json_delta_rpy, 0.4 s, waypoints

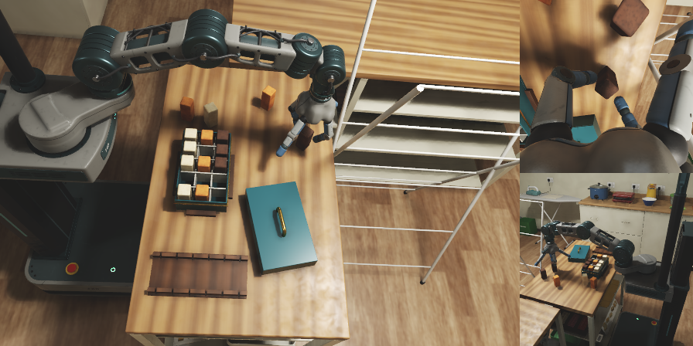R 721 79 83, 0 0 -100, 74 -68 0, 50, tips 0 -34 158, 124 0 138, 0 34 158, -125 0 138. Base. Camera 492 -594 1011, 9 49 -87, 100 0 10

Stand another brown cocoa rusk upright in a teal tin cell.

{"arm": {"position": {"x": 0.1, "y": 0.1, "z": -6.1}, "rotation": {"roll": 0.0, "pitch": -0.1, "yaw": 0.0}, "grip": 0.29, "thumb": {"thumb_x": 0.0, "thumb_y": 5.0, "thumb_z": 0.0}, "index": {"index_x": 2.0, "index_y": 0.0, "index_z": -1.9}, "middle": {"middle_x": 0.0, "middle_y": -3.5, "middle_z": 0.5}, "ring": {"ring_x": -1.9, "ring_y": 0.0, "ring_z": -1.9}}, "base": {"forward": -0.1, "left": 0.0, "turn_left": 0.0}}
